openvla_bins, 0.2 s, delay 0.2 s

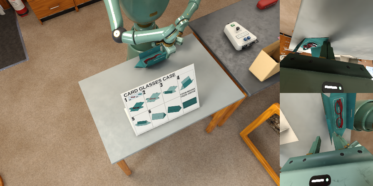R 159 -244 1317, -1 36 93, -46 -83 32, 39. L 209 -287 1487, -33 86 39, 83 46 -31, 0. Base. Camera 1201, -6 -47 -88

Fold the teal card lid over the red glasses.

128 128 134 134 124 130 65 128 128 128 128 128 128 0 128 128 128
